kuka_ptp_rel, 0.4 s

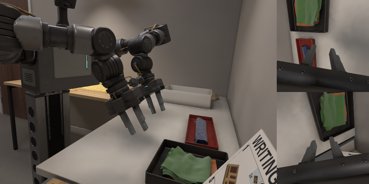R joints 99 27 -97 102 -67 -16 59, 624 -133 927, 46 19 -87, 85 19 50, 36. L joints 109 14 -109 110 -70 -17 94, 574 85 925, 49 -5 -87, -87 0 -49, 37. Torso joints 654. Base. Camera 919 -576 1161, -55 81 -22, 82 57 5

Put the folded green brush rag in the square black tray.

R: PTP_REL {A1 1.60, A2 0.18, A3 0.34, A4 1.52, A5 -2.94, A6 2.28, A7 2.18}
R: GRIP(39.9)
L: PTP_REL {A1 2.99, A2 1.62, A3 -1.12, A4 3.82, A5 0.54, A6 3.58, A7 2.96}
L: GRIP(40.1)
